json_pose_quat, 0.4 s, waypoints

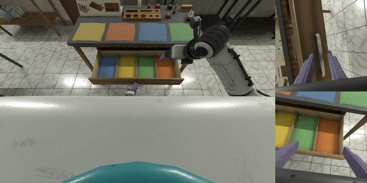R 502 -200 957, 57 0 -82, 0 -100 0, 128. L 472 17 683, 88 -19 -43, -43 0 -90, 36. Base. Head 0 66. Camera 130 0 1345, 41 0 -91, 0 -100 0
{"right": {"position": [0.502, -0.200, 0.957], "rotation": [0.001, -0.955, 0.000, -0.296], "gripper": 0.128}, "left": {"position": [0.472, 0.017, 0.683], "rotation": [0.317, -0.561, 0.631, -0.432], "gripper": 0.036}, "base": [0.000, 0.000, 0.000], "head": [0.001, 1.150]}

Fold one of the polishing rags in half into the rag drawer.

{"right": {"rotation": [0.001, -0.955, -0.002, -0.296]}, "left": {"position": [0.463, 0.019, 0.689], "rotation": [0.315, -0.562, 0.632, -0.431]}}
